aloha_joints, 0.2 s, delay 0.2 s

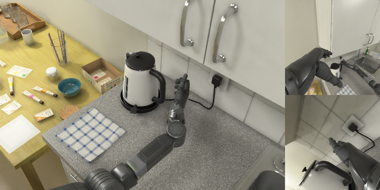R joints 64 12 -11 34 109 -43 1, 764 -150 171, 23 97 9, 97 -24 5, 0, tips 65 95 80, 23 81 105, 4 84 111, -14 79 106, -32 69 91. L joints 108 33 -19 70 84 -99 39, 468 213 562, 8 -73 -67, -92 20 -33, 96, tips 15 12 123, 21 -106 124, 4 -106 125, -13 -107 122, -28 -104 102. Torso joints 293. Camera 92 -672 945, 51 50 -70, 70 -71 0
[1.890, 0.578, -0.336, 1.222, 1.474, -1.731, 0.678, 1.00, 0.015, 0.012, 0.123, 0.021, -0.106, 0.124, 0.004, -0.106, 0.125, -0.013, -0.107, 0.122, -0.028, -0.104, 0.102, 1.120, 0.208, -0.192, 0.588, 1.902, -0.753, 0.022, 0.00, 0.065, 0.095, 0.080, 0.023, 0.081, 0.105, 0.004, 0.084, 0.111, -0.014, 0.079, 0.106, -0.032, 0.069, 0.091, 0.293]

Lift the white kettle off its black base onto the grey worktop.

[1.890, 0.578, -0.336, 1.224, 1.474, -1.731, 0.679, 1.00, 0.015, 0.012, 0.123, 0.021, -0.106, 0.124, 0.004, -0.106, 0.125, -0.013, -0.107, 0.122, -0.028, -0.104, 0.102, 1.059, 0.150, -0.268, 0.721, 1.868, -0.622, 0.100, 0.00, 0.064, 0.096, 0.080, 0.023, 0.080, 0.105, 0.004, 0.084, 0.111, -0.014, 0.079, 0.106, -0.032, 0.069, 0.091, 0.293]
